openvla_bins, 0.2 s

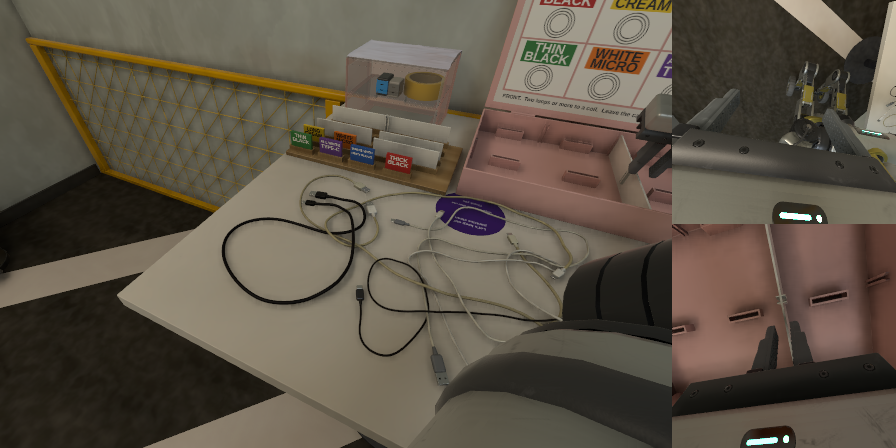R 517 -94 534, 15 48 86, 91 29 -31, 18. L -377 62 -142, 0 74 67, 77 -43 48, 110. Base. Head -40 42. Camera 363, 0 -74 -67

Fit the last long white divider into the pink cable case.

110 106 124 133 110 114 41 128 128 128 128 128 128 255 128 128 128 128 128
